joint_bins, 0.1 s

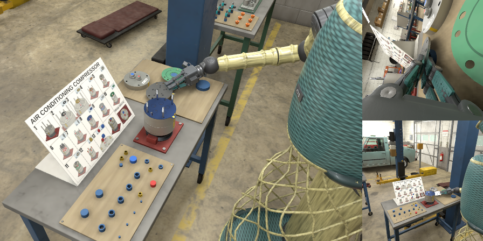R joints 152 132 9 108 118 23 13, 601 -462 40, 83 49 -27, -23 -14 -96, 6. Torso joints 828. Camera 567 762 991, -2 -72 -69, -100 -4 7

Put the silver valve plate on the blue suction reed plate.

125 123 130 132 127 124 134 0 128
